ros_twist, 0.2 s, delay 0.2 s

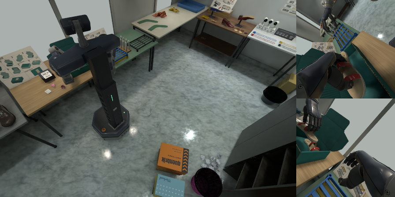R 441 -333 949, 45 21 -87, 78 37 50, 50, tips 15 14 124, 21 80 125, 4 79 125, -13 80 121, -27 82 109. L 489 7 935, 18 4 -98, 7 100 5, 61, tips 15 -9 124, 21 -87 126, 4 -83 125, -12 -88 122, -28 -83 110. Base. Camera -930 407 1976, 36 -47 -80, -75 -66 5

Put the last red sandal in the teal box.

right_twist: {linear: {x: 0.000, y: 0.000, z: 0.000}, angular: {x: 0.00, y: 0.00, z: 0.00}}
right_gripper: {position: 0.050}
right_thumb: {thumb_x: 0.000, thumb_y: 0.000, thumb_z: 0.000}
right_index: {index_x: 0.000, index_y: 0.000, index_z: 0.000}
right_middle: {middle_x: 0.000, middle_y: 0.000, middle_z: 0.000}
right_ring: {ring_x: 0.000, ring_y: 0.000, ring_z: 0.000}
right_little: {little_x: 0.000, little_y: 0.000, little_z: 0.000}
left_twist: {linear: {x: 0.000, y: 0.007, z: -0.079}, angular: {x: 0.00, y: 0.00, z: 0.00}}
left_gripper: {position: 0.046}
left_thumb: {thumb_x: 0.000, thumb_y: 0.000, thumb_z: 0.000}
left_index: {index_x: 0.000, index_y: 0.000, index_z: 0.000}
left_middle: {middle_x: 0.000, middle_y: 0.000, middle_z: 0.000}
left_ring: {ring_x: 0.000, ring_y: 0.000, ring_z: 0.000}
left_little: {little_x: 0.000, little_y: 0.000, little_z: 0.000}
cmd_vel: {linear: {x: 0.000, y: 0.000}, angular: {z: 0.00}}
